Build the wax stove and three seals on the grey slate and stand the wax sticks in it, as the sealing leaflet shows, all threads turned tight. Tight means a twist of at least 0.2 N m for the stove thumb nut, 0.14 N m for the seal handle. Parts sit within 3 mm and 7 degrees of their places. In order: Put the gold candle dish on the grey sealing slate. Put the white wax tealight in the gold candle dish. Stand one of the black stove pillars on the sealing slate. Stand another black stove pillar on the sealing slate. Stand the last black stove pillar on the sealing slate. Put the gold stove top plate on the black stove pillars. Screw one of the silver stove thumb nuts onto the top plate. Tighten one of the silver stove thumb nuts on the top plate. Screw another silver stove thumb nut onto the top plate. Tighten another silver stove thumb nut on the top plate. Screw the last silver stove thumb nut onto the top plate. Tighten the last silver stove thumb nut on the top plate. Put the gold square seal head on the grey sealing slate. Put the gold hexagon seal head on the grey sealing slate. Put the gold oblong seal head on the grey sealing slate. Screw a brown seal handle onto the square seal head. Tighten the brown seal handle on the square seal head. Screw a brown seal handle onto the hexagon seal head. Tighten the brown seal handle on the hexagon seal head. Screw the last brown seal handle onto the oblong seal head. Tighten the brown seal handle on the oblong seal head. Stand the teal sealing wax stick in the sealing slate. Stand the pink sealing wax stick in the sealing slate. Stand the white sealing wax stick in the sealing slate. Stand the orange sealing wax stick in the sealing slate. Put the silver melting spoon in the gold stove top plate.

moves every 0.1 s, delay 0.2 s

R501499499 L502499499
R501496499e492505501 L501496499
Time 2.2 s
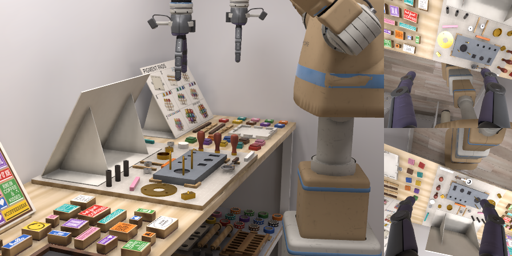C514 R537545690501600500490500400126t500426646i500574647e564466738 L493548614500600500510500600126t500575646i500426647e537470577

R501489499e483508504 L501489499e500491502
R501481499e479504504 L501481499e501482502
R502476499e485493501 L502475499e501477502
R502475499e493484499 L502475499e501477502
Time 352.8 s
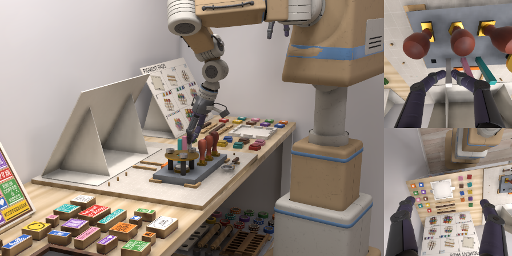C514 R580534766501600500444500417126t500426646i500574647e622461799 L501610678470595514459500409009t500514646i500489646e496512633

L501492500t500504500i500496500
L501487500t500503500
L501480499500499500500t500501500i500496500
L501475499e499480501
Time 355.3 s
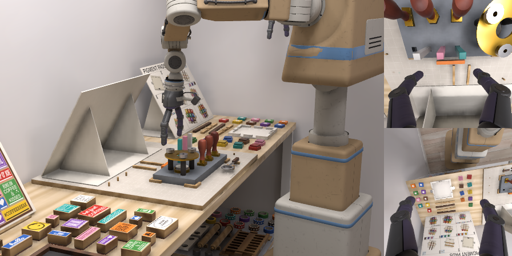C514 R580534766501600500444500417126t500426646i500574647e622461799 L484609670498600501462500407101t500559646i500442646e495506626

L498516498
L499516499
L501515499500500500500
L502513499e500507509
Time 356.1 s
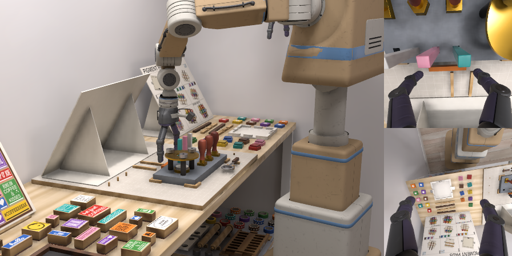C514 R580534766501600500444500417126t500426646i500574647e622461799 L483620669500600500462500407101t500559646i500442646e496513630

hold
hold
L501503500
L501508500500499500500
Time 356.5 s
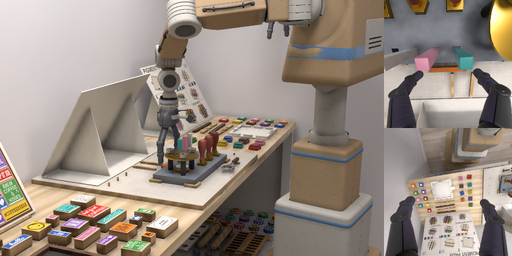C514 R580534766501600500444500417126t500426646i500574647e622461799 L483620669500600500462500407101t500559646i500442646e496513630

L501511500
L501510500
L501508500e502511502
L501504500e502510500
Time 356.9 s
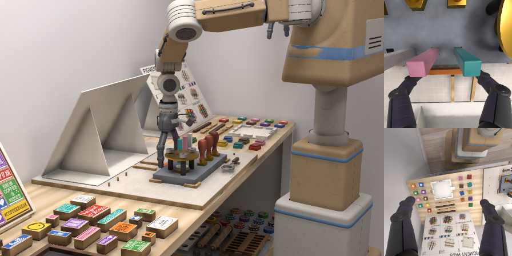C514 R580534766501600500444500417126t500426646i500574647e622461799 L483625669500600500463500407101t500559646i500442646e496516632

hold
hold
hold
Lt500494500i500505500
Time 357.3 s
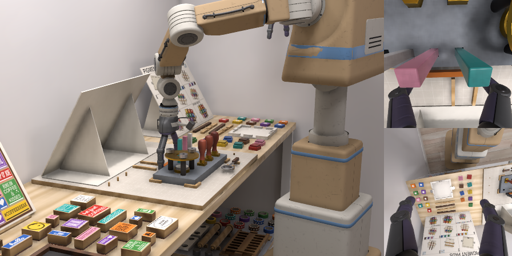C514 R580534766501600500444500417126t500426646i500574647e622461799 L483626669500600500463500407100t500559646i500442646e497519631

hold
Li500506500
Li500506500
Li500506500
Lt500504500i500506500
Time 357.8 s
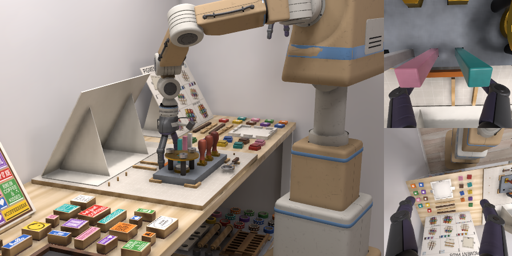C514 R580534766501600500444500417126t500426646i500574647e622461799 L483626669500600500463500407089t500553646i500448646e496519631

Lt500501500i500503501
Lt500495500i500507500
Lt500489500i500514500
hold
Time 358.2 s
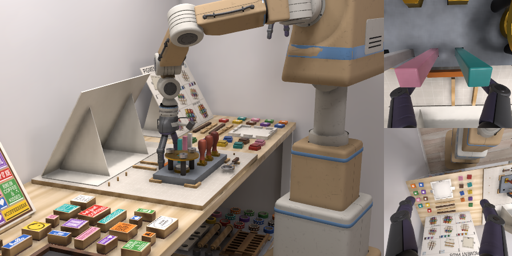C514 R580534766501600500444500417126t500426646i500574647e622461799 L483626669500600500463500407086t500554646i500451646e496519631

L501496500t500491500i500515500
L501489500
L500485505
L500485514
L498488524
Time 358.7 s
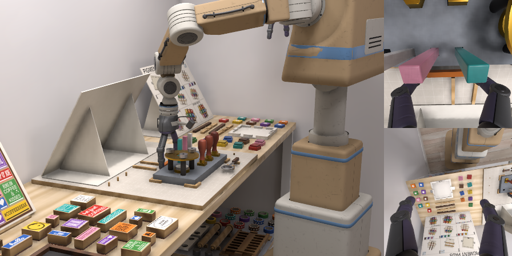C514 R580534766501600500444500417126t500426646i500574647e622461799 L482623670500600500463500407085t500554646i500452647e496517631

L497493530
L497498533
L498502532
L499506525
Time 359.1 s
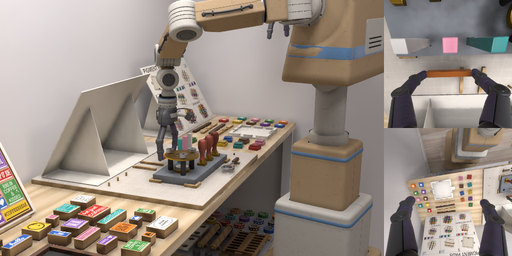C514 R580534766501600500444500417126t500426646i500574647e622461799 L481620680500600500463500407085t500554646i500452647e497517641

L499510515
L500511506
L501508501
L501505499
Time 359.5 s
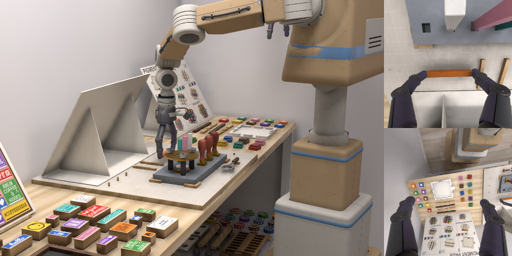C514 R580534766501600500444500417126t500426646i500574647e622461799 L480624689500600500463500407085t500554646i500452647e500521650

hold
hold
Lt500493501i500510500
Lt500498500i500503500
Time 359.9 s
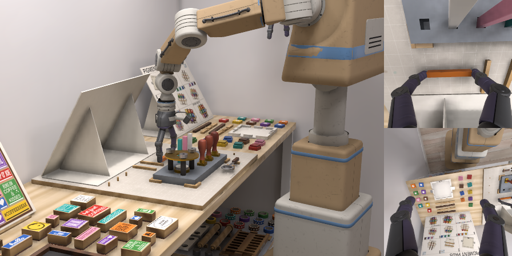C514 R580534766501600500444500417126t500426646i500574647e622461799 L480626689500600500463500407085t500554646i500452647e500522650

Lt500501500i500499500
Lt500503500i500497500
Lt500505500i500495500
Lt500505500i500491500
Lt500502500i500490500
Lt500498500i500490500
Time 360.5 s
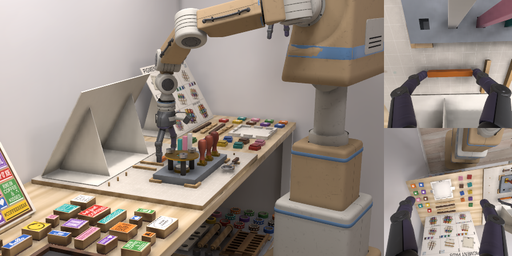C514 R580534766501600500444500417126t500426646i500574647e622461799 L480626689500600500463500407097t500560646i500447647e500522650

hold
hold
Li500502500
Li500504500
L501496500
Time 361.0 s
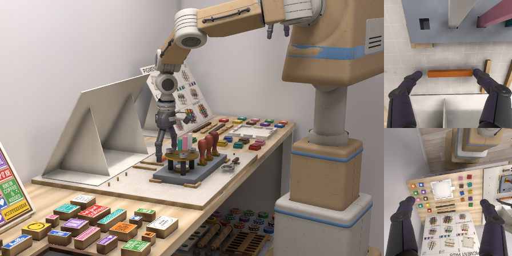C514 R580534766501600500444500417126t500426646i500574647e622461799 L480626689500600500463500407101t500557646i500440647e500522650

L501492499i500503500
L501488499
L502485499
L501484499
L501488499
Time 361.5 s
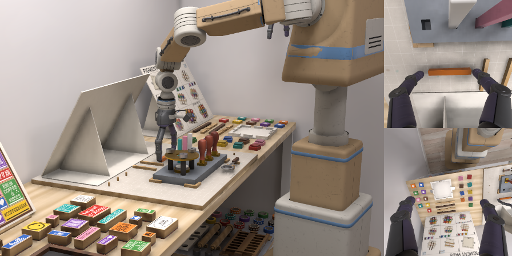C514 R580534766501600500444500417126t500426646i500574647e622461799 L480622689500600500463500407097t500557646i500443647e499520649

hold
hold
hold
hold
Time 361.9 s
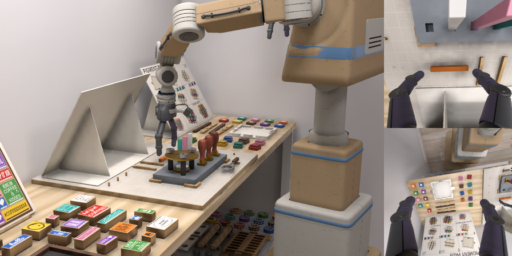C514 R580534766501600500444500417126t500426646i500574647e622461799 L480620689500600500463500407097t500557646i500443647e499518648

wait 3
L501499499500498500500t500489500i500512500
L501498498500496500500
L501498498500493500500t500491500i500512500
L500497497500490500500t500495500i500512500
L500497496500486500500t500496500i500512500
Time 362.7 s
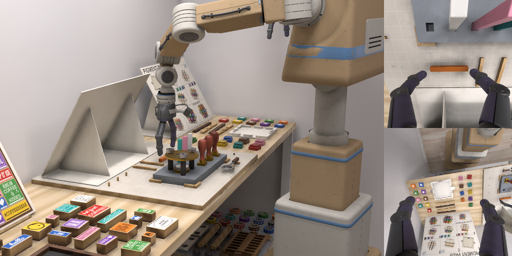C514 R580534766501600500444500417126t500426646i500574647e622461799 L480620688500600500466500406078t500548646i500453647e499518648

L500497496500483500500t500495500i500512500
L500498495500480500500t500493500i500512500
L500497495500478500500t500489500i500512500
L500497495500476500500t500488500i500512500e500500497
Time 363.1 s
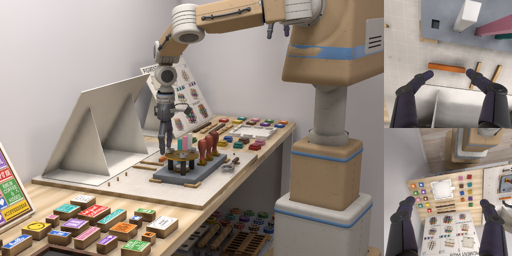C514 R580534766501600500444500417126t500426646i500574647e622461799 L480619687500600500487500401060t500542646i500466647e498519646

L499497495500476500500t500488500i500505500
L499497495500474500500t500488500i500505500
L499498494500474500500t500499499i500503499
L499499494500473500500t500497499i500510498
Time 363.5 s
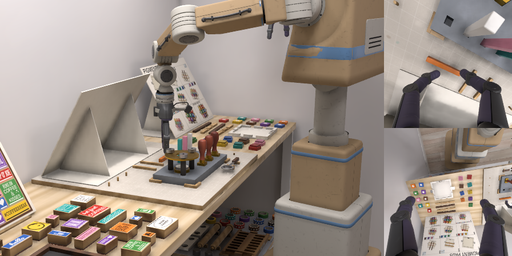C514 R580534766501600500444500417126t500426646i500574647e622461799 L479619685500600500521500402034t500528646i500477647e498520644

L499499494500473500500t500499500i500501500
L499499494500473500500t500494500i500504499
L500500494500475500500t500497501i500497501
L500501495500476501500t500501500i500499500
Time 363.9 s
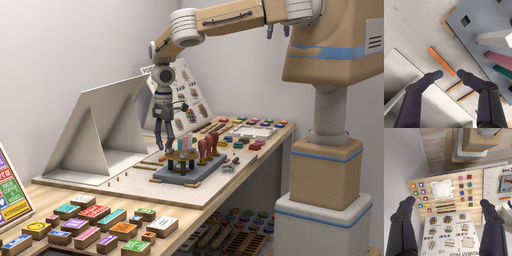C514 R580534766501600500444500417126t500426646i500574647e622461799 L478619683500600500557500418025t500524646i500483646e498522641

L499500495500478501500t500498499i500504499
L500500495500479500500t500498500i500499500
L500500496500482500500i500498501
L500501497500485500500
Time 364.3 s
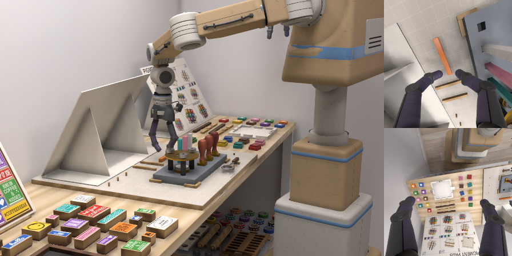C514 R580534766501600500444500417126t500426646i500574647e622461799 L477619681500600500583500444020t500521645i500484645e498524639

L501500497500487500500
L501499497500491500500
L501499498500494500500
hold
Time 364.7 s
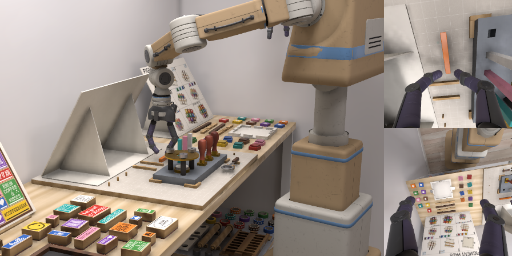C514 R580534766501600500444500417126t500426646i500574647e622461799 L477620680500600500591500459023t500520646i500481647e498525638

hold
hold
L501503500
L501507500
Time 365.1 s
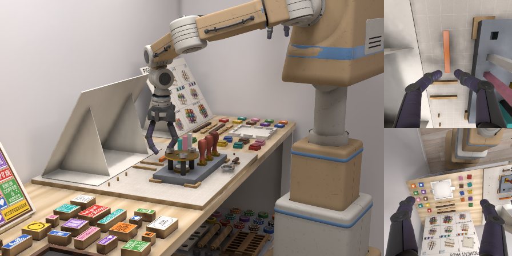C514 R580534766501600500444500417126t500426646i500574647e622461799 L477620680500600500593500463023t500520646i500481647e499526638

L501510500
L501510500
L501508500
L501505500
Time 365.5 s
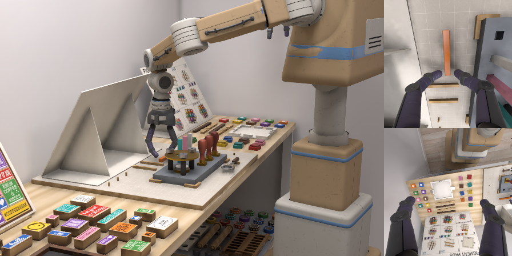C514 R580534766501600500444500417126t500426646i500574647e622461799 L476625680501600500593500462023t500520646i500481647e500528640

hold
hold
hold
Lt500495500i500504500
L502500499500501500500
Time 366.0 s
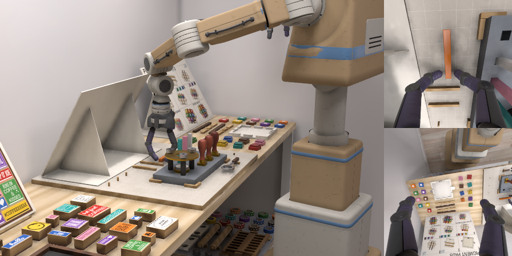C514 R580534766501600500444500417126t500426646i500574647e622461799 L476626680500600500593500462022t500520646i500481646e500529640

Li500505500
L502500499t500495500i500505500
Lt500495500i500505500
Lt500495500i500506500
Lt500495500
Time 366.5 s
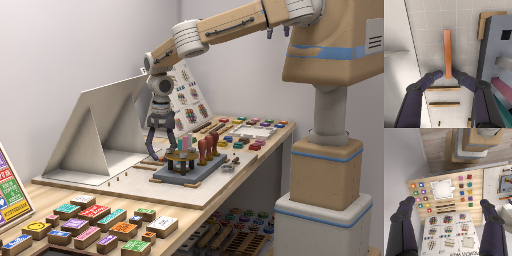C514 R580534766501600500444500417126t500426646i500574647e622461799 L476626680500600500592500462014t500514646i500483647e500529640

Lt500495500i500507499
Lt500499499i500504498
hold
L503496499e499496504
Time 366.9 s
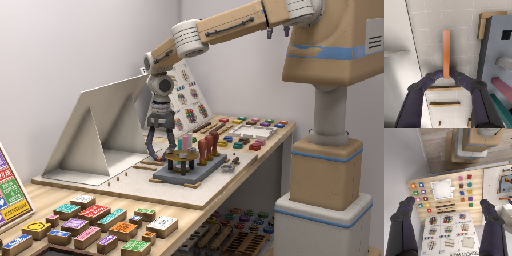C514 R580534766501600500444500417126t500426646i500574647e622461799 L476626680500600500592500462009t500510647i500484648e500529640

L504488501i500504499e497491502
L504477505
L506468510i500502500
L508464517
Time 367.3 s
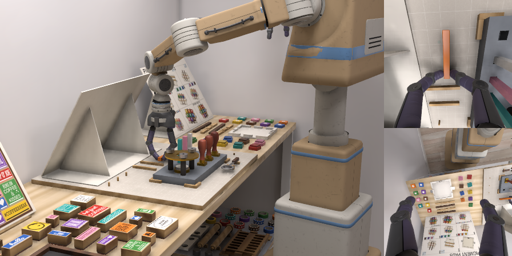C514 R580534766501600500444500417126t500426646i500574647e622461799 L477623681500600500592500462010t500511646i500485647e499526639

L511466523
L513470527e501483523
L512471527e502479524
L510474523e502477523
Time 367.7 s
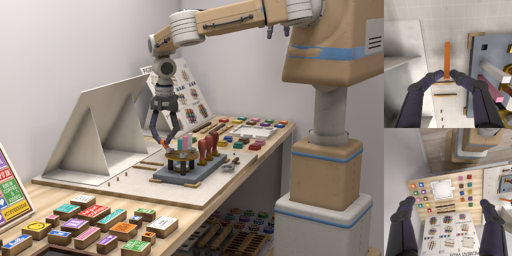C514 R580534766501600500444500417126t500426646i500574647e622461799 L480609690500600500592500462010t500511646i500485647e498519644

L508480515e502481517
L506487508e502487510
L503494503
hold
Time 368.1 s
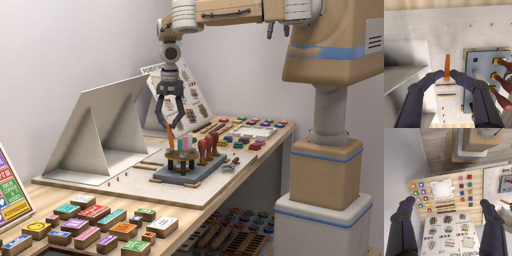C514 R580534766501600500444500417126t500426646i500574647e622461799 L483601697500600500592500462009t500511646i500485647e498511650

hold
hold
L504497497500506501500t500496499i500506498
L507496496501514502500t500493498i500511496e498492495
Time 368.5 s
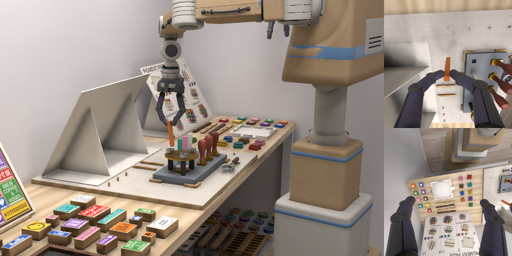C514 R580534766501600500444500417126t500426646i500574647e622461799 L483600697500600500592500462008t500510646i500486647e498511650

L513494493502526503500t500493497i500511495e496486489
L518493490502536504500t500493497i500511496
L522492488501544505500
L523491487500548506500
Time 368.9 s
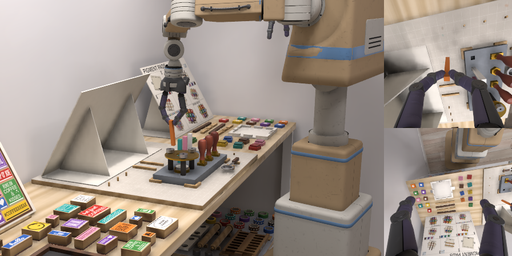C514 R580534766501600500444500417126t500426646i500574647e622461799 L487599696497600502579504439005t500509645i500488646e497506645

L524491487499549507500
L523491487499548507500e499489488
L523493488498546507500e500490494
L521495489497542507500
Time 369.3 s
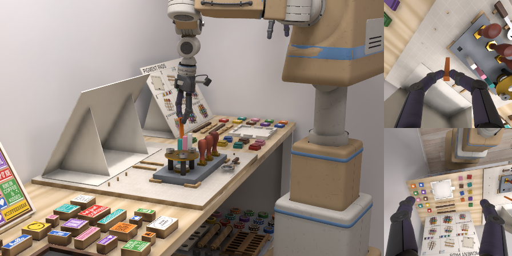C514 R580534766501600500444500417126t500426646i500574647e622461799 L497596690489599507515509401006t500509646i500487647e496502638

L516499491497534506500
L512503494498525505500
L507508496499513502500
L504511498
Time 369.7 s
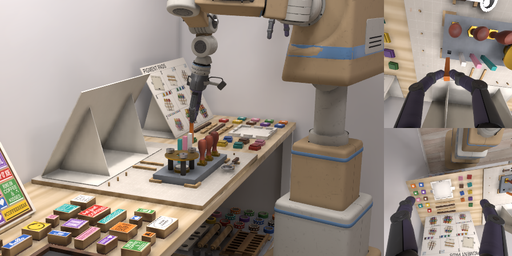C514 R580534766501600500444500417126t500426646i500574647e622461799 L503595687485598510468505405007t500510646i500486647e496501637

L501510499499501500500
L501506500
L501502500
hold
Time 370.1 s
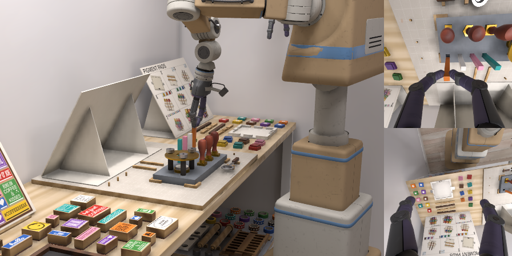C514 R580534766501600500444500417126t500426646i500574647e622461799 L504600686485598510460503408007t500510646i500486647e496504638

hold
hold
L501500500500501499500
L501501500499503498500
L501502500
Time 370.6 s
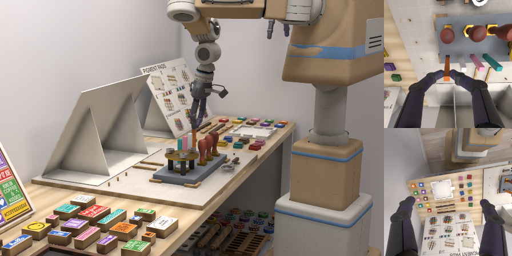C514 R580534766501600500444500417126t500426646i500574647e622461799 L504600686485598510460503408007t500510646i500486647e496504637

L502503500
L502504500
L501504499
L500504499
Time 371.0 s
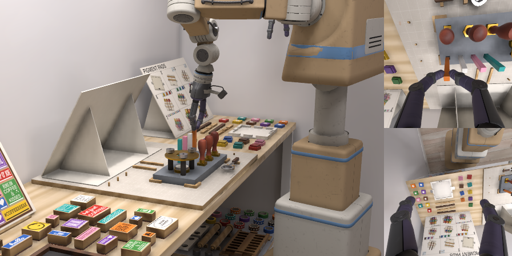C514 R580534766501600500444500417126t500426646i500574647e622461799 L504602686487599510458503409007t500510646i500486647e496505638

L501504499
L502505499
L502507499
L501507500
